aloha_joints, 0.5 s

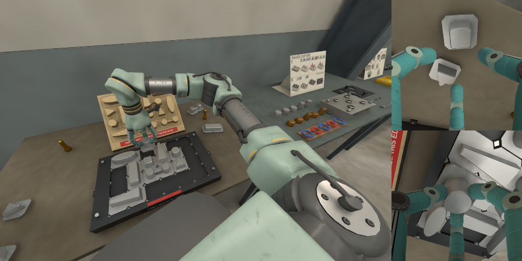R joints 93 21 -85 90 -128 119 42, 522 -72 90, 0 -1 -100, -98 22 0, 29, tips 0 -21 145, 20 12 146, -20 12 146. L joints 85 51 -74 62 -140 122 6, 571 470 63, -1 -1 -100, 78 63 -1, 56, tips 0 36 147, 31 -18 147, -31 -18 147. Torso joints 327. Base. Camera 96 -42 497, 61 -40 -69, -55 -84 0
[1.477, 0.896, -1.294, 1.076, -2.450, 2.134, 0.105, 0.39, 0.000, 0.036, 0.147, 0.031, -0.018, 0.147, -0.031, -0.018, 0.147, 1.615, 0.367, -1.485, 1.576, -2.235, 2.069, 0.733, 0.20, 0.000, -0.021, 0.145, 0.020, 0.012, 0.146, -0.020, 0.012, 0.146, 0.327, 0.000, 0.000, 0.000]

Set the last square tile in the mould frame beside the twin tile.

[1.420, 0.895, -1.270, 0.990, -2.437, 2.051, 0.110, 0.39, 0.000, 0.036, 0.146, 0.031, -0.018, 0.147, -0.031, -0.018, 0.147, 1.550, 0.330, -1.496, 1.561, -2.258, 2.006, 0.743, 0.10, 0.000, 0.006, 0.129, -0.013, -0.007, 0.121, 0.014, -0.008, 0.120, 0.327, 0.000, 0.000, 0.001]
